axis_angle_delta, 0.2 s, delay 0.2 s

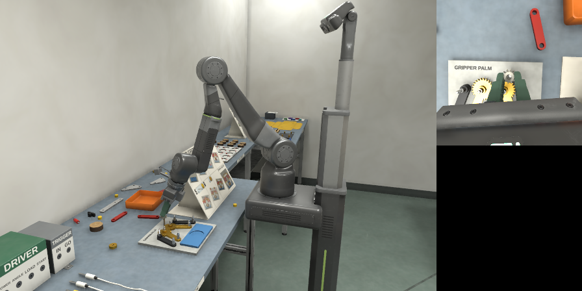R 464 255 71, 38 5 -92, 12 -99 0, 17. Base. Camera -126 1334 644, 31 -92 -24, -95 -32 0

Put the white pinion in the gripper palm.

position: 0.1 -0.2 -0.1; rotation: -0.06 -0.75 -0.65 0.1; gripper: 0.0
base: 0.0 0.0 0.0
